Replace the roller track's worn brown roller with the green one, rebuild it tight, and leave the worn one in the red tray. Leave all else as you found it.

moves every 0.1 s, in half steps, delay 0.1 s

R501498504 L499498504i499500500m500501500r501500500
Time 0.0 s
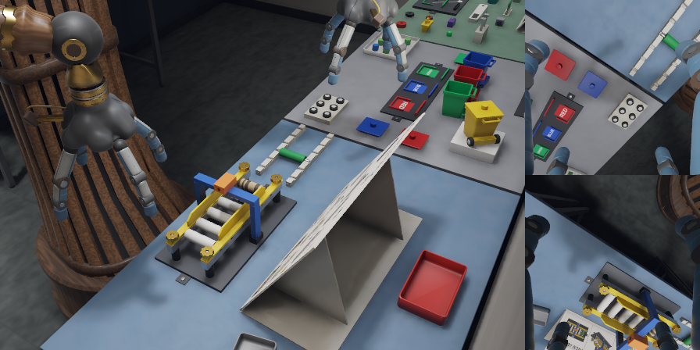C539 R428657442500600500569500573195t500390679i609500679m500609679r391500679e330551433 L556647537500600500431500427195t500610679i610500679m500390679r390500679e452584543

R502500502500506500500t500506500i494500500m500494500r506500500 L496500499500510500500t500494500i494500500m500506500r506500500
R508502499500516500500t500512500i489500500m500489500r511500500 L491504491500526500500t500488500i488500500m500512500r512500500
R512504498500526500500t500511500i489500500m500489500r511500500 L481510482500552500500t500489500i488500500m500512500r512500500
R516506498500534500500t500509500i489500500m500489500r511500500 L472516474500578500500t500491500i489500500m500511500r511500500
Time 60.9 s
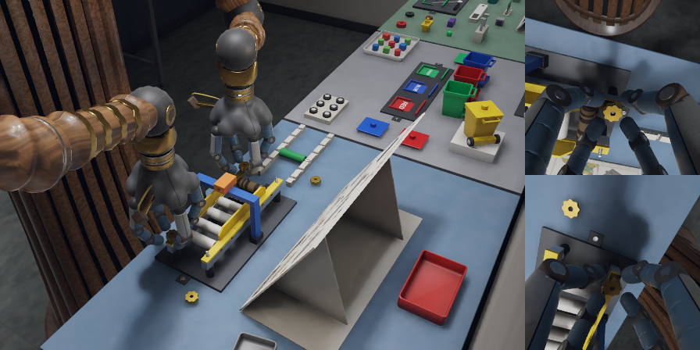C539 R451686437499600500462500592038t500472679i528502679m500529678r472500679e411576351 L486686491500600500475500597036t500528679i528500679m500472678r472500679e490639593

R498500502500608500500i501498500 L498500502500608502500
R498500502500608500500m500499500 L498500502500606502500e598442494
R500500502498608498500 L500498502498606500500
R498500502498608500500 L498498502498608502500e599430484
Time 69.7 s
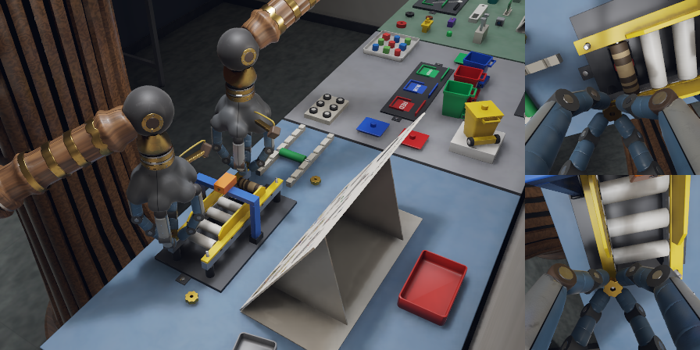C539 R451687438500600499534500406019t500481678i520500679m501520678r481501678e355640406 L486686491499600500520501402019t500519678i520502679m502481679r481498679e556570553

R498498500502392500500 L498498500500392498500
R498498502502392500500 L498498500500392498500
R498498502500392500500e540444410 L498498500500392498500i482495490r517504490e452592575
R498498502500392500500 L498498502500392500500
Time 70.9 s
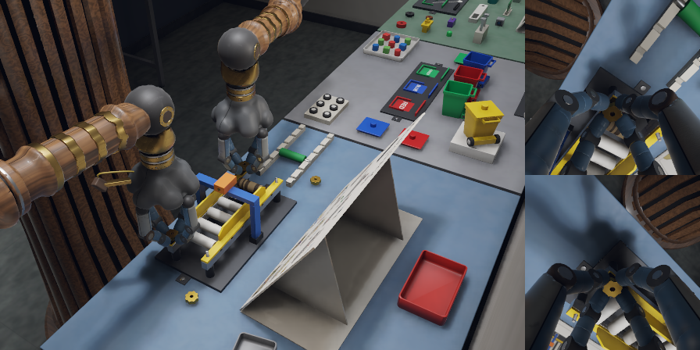C539 R452686438500600499528501596019t500480678i520499679m500519678r481500678e394592355 L486686492499600500541501591019t500519678i520501679m500480679r481500678e510627593

R498496500502392502500 L498498500502392498500
R498498500500392502500 L498498500502392498500e401556498
R498498502500392500500i483501490m499484491r517499491 L498498500502392500500i482495490m497517491r517504490
R498496502502392500500 L498498500500392500500e410542489
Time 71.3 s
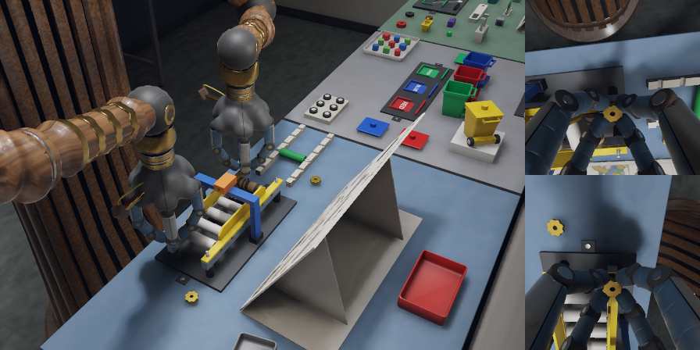C539 R452686438500600499447501585019t500480678i520500679m500519678r481500678e415572352 L486686491499600500459499591019t500520678i519500679m500481678r480500679e488640593

R498496500502392502500 L498498500500394498500
R498498500500394502500 L498498500502394498500e423530481
R498498502500394500500t500508496i487501493m500488494r513499493 L498498502502394500500t500492495i487497493m498513493r514503493
R498496502500398500500t500503499i495500498m500496498r504500498 L498498502500398500500t500497499i496499498m500505498r505501498e439522480
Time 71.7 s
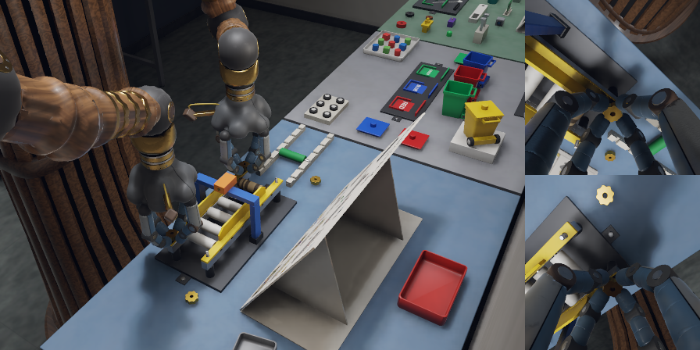C539 R451686438500600500404500528019t500480678i520500679m500519678r481500678e436553357 L486686491499600500409499541020t500520678i519499678m499480679r480501679e471646590

R498498502500406500500t500499500i501500500m500501500r499500500e575438542 L498498502500406498500t500501500i501501500m501500500r499500500
R498498500500468500500t500499500i501500500m500501500r499500500e513484506 L498498502502468498500t500501500i501500500m500499500
R498498500500552502500t500498499i501500499m500501499r498500499 L498500500500552500500t500502500i502500500m499498500r498500500
R498500500500598500500t500498499i501500499m500502499r498500499 L496500499500598500500t500502499i502500499m499498499r498500499e552488511
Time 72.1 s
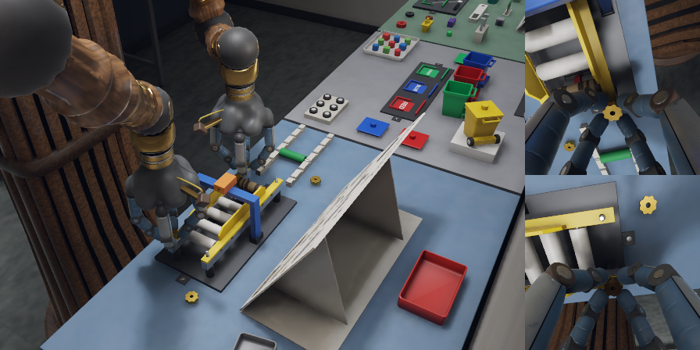C539 R451686438500600500400500508023t500478679i522500679m500521678r479500679e439550359 L486686492500600500403500522024t500522679i522499679m500479679r478501679e468647589

R498500500500610500500t500494500i506500500m500506500r493500500 L498500500500608500500t500505499i506501499m500494499r494500499
R498500500500610500500i507500500m500506501 L498500502500610500500t500506500i506500500m501493500r493499500e568476513
R500500500498608498500i505500500r495500501 L498498502498610500500t500504501m501495501r495499501
R498500502498608498500 L498498502498608500500e582466511
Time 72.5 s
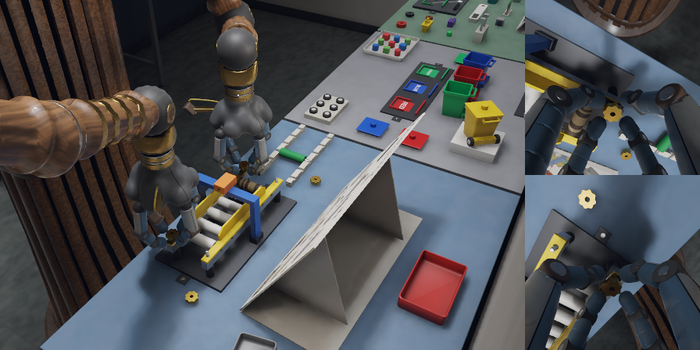C539 R451686437499600500440500580035t500472679i528500679m500527679r473500678e418569352 L486686491500600500452500588036t500528679i527500679m500472679r472500679e483642592

R498500502500608500500 L500500502500606500500
R498500502500608500500m500501500 L500500502500606502500e593454501
R500500502498608498500 L498500500498608502500
R498500502498606498500 L498500502498608500500e600438492
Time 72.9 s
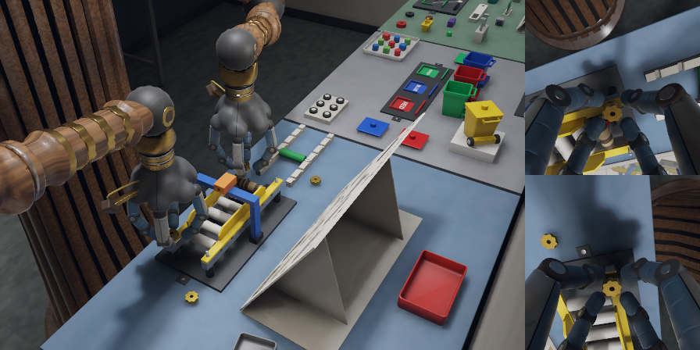C539 R452686438500600500530500595036t500472679i528500679m500528679r472500679e397589354 L486686491500600500542499591035t500528679i528500679m498473679r471500679e504631592

R498500502498606500500 L498498502498608500500
R498500502498608500500 L496500503500608502500m503497501e598428476
R498500500498608500500 L500500502500608502500m501498500
R500500500498608500500e427590571 L500500502498608502500e588418463
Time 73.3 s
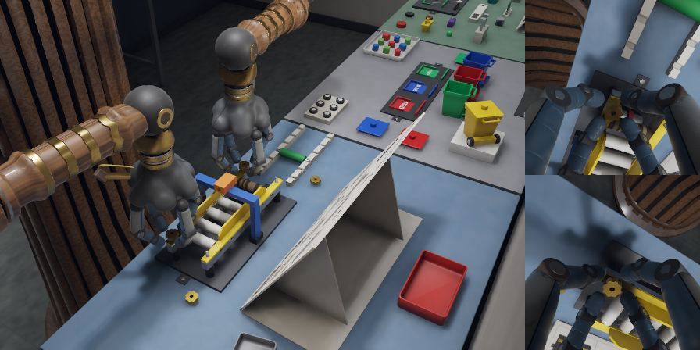C539 R451686437499600501591500542036t500472679i528500679m500528679r472500679e378608364 L486686491500600501596500529036t500528679i528500679m500472679r471500679e526615587

R500500502498608500500 L500498502498606502500
R499500504498606500500 L498498502498606500500
R498500502498606498500 L498500502498608500500e569412444
R498500502498608500500 L498500502500608502500
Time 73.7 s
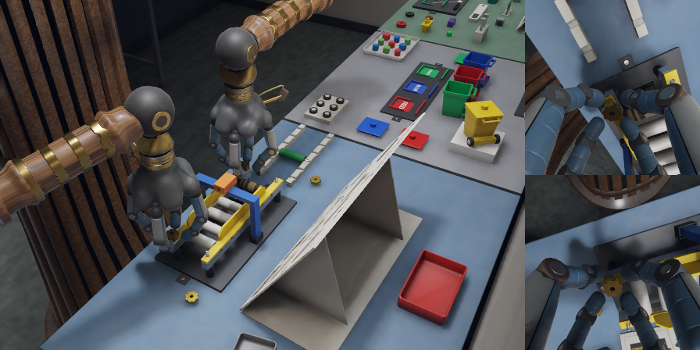C539 R452686438500600501596500471036t500472679i528500679m500528679r472500679e364626382 L486686491501600500591499457037t500528679i528500679m500472679r473502679e544596575

R498500502498608500500 L498500502500608502500
R498500500498608500500e469556597 L498500502500608500500e544412427
R498500500498608500500 L498500502500606500500
R498500502498606500500i501501501 L498500502500606502500r499500500
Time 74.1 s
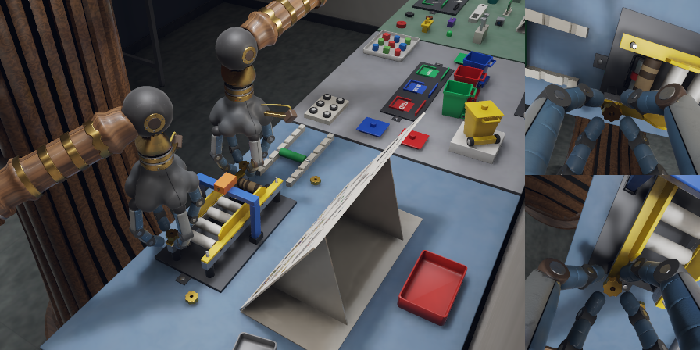C539 R451686438500600501542501409036t500472679i528500678m500528679r472500679e356639403 L486686491501600500529500404037t500528679i528500679m500472679r472500679e554576558

R498500502498606500500t500501500m500499500r501500500e490536588 L500498502500608502500t500498500i499500500m500501500r501500500e520410416
R498498502498604500500t500505500i496500500m500496500r505500500 L500498502500604502500t500494500i495500500m500505500r505500500
R498498502498598500500i495500500 L498498502500598502500
R498500500498576500500t500505500i495500500m500495500r505500500 L498498500500576500500t500494500i495500500m500505500r506500500
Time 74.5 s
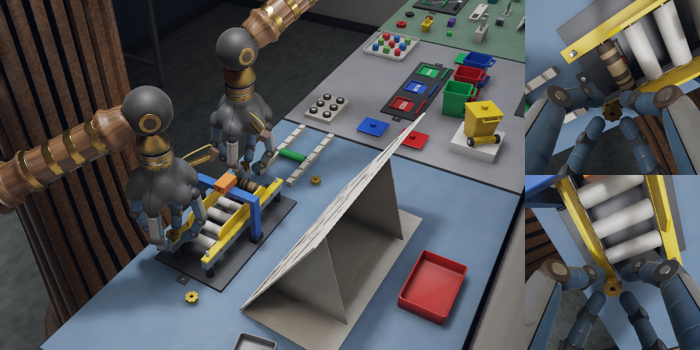C539 R451686438500600500457500410028t500477679i525500679m500525679r476500679e353645420 L486686491500600500445500416028t500523679i524500679m500475679r476500679e557557539

R498500500498536500500t500505500i495500500m500495500r505500500 L500498500500536500500t500494500i495500500m500505500r506500500
R498498502500508500500t500505500i495500500m500495500r505500500 Lt500494500i495500500m500505500r506500500
Rt500499500i494500500m500495500r506500500 Lt500499500i495500500m500505500r506500500
Rt500502498i497500498m500497498r503500498 Lt500498499i499500500m500501500r503500499
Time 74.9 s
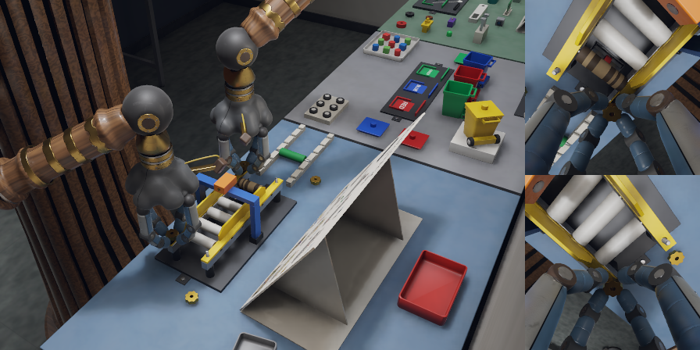C539 R451686438500600500449500414023t500479680i522500680m500521680r479500680e353646422 L486686491500600500438500422021t500519680i520500680m500479680r480500680e557553534

R498500500500478500500t500508496i491500494m500491495r510500494 L498500502500478500500t500493496i493500496m500507496r509500495
R500500502500434500500t500513494i484500490m500485491r516500490 L498502502500436500500t500488494i486500492m499513492r515500491e503554564
R500498502500402500500t500514493i482500490m500483491r518501490 L498500502500402500500t500485492i482500489m499518489r519501488
R498498502500392500500t500512494i483499491 L498500502500392500500r518501489
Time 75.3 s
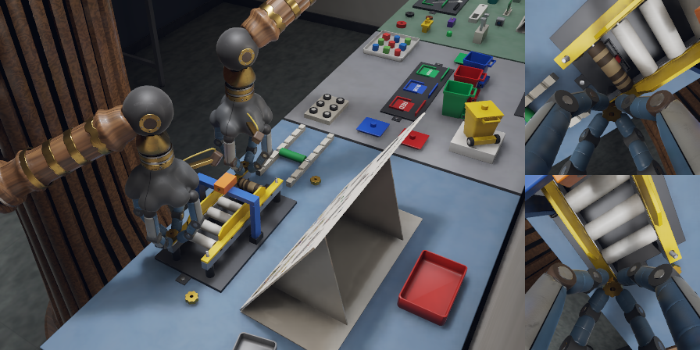C539 R451686438500600500501500400020t500480678i520501678m499520678r480499679e354643414 L486686491499600500487500401018t500518679i519500679m501480678r481500679e557563546

R498498500500390500500m502483491 L498500502500392500500m499517491r518501490e481590592
R498498500500392500500i484497491 L498498502500392498500
R498498502500392500500e530454411 L498498502502390498500
R498498502502392500500 L496500503502390500500
